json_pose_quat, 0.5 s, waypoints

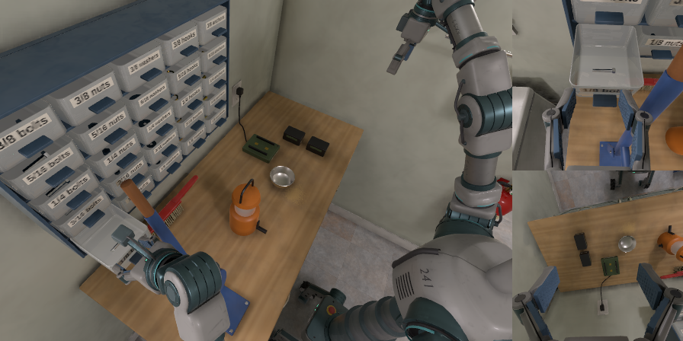R 423 -370 572, 0 0 -100, 0 100 0, 96. L 616 439 396, 77 10 -63, 14 -99 0, 56. Base. Camera 333 475 954, 32 -53 -78, -79 -61 9
{"right": {"position": [0.423, -0.370, 0.572], "rotation": [0.000, 0.000, -1.000, 0.002], "gripper": 0.096}, "left": {"position": [0.616, 0.439, 0.396], "rotation": [0.028, -0.902, -0.063, -0.427], "gripper": 0.056}, "base": [0.000, 0.000, 0.000]}

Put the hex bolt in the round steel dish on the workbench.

{"right": {"position": [0.424, -0.370, 0.572], "rotation": [0.000, 0.000, -1.000, 0.001]}, "left": {"position": [0.677, 0.440, 0.406], "rotation": [0.023, -0.934, -0.069, -0.349]}}
